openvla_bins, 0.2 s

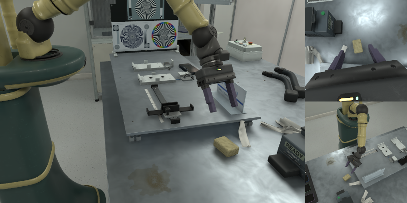R 214 13 700, 24 97 -9, -90 19 -39, 72. Camera 1303, 0 -90 -44

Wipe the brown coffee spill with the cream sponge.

done
